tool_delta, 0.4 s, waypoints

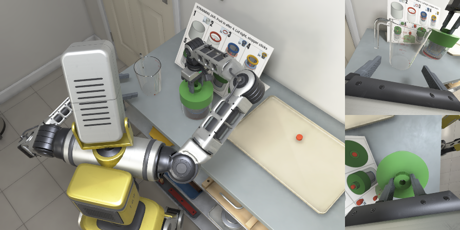R 18 1078 909, 0 100 0, -73 0 -68, 40. L -267 1160 1003, 89 26 37, 38 0 -93, 110. Base. Camera 1229, -6 81 58, 100 7 0

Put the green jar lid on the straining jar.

R500500504500500565479 L500500500 B500500500
